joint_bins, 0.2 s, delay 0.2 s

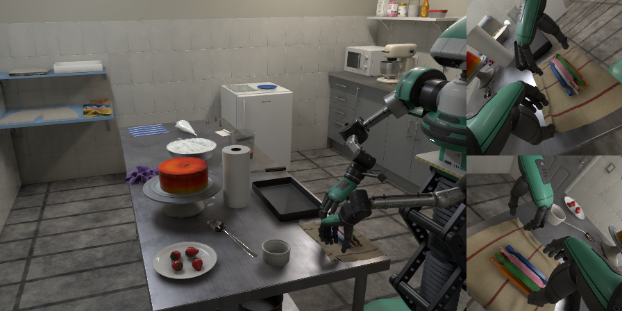R joints 47 29 -69 103 20 -74 59, 477 -16 905, 0 0 -100, 99 17 0, 82, tips 15 -2 124, 21 95 125, 4 95 125, -12 96 122, -28 96 107. L joints 54 19 -47 52 82 -76 -76, 553 101 889, -1 0 -100, 0 100 0, 37, tips 15 -21 124, 21 -73 125, 4 -73 125, -13 -73 122, -27 -75 110. Torso joints 355. Base. Camera 1228 1047 1594, -31 -89 -34, -94 33 -1

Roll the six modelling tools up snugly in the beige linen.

131 135 129 127 142 143 108 187 128 134 128 128 121 128 128 121 128 128 122 128 128 122 130 129 128 127 129 126 128 128 97 128 128 128 128 128 128 128 128 128 128 128 128 128 128 128 128 128 128 128
